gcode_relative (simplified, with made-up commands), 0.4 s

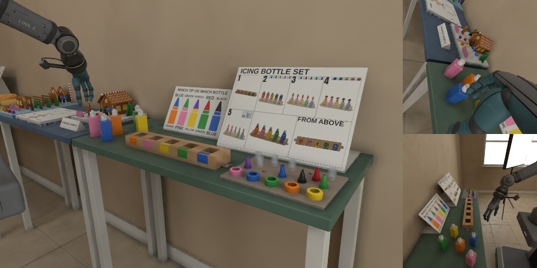R 436 177 183, 0 -1 -100, 65 76 -1, 57, tips 13 4 105, 18 74 106, 3 75 105. Base. Camera 101 -835 329, 62 74 -28, 76 -65 -4

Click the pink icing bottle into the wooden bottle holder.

G91 G1 X41.0 Y84.3 Z-21.3 A-0.2 B-0.3 C8.8 S57.3
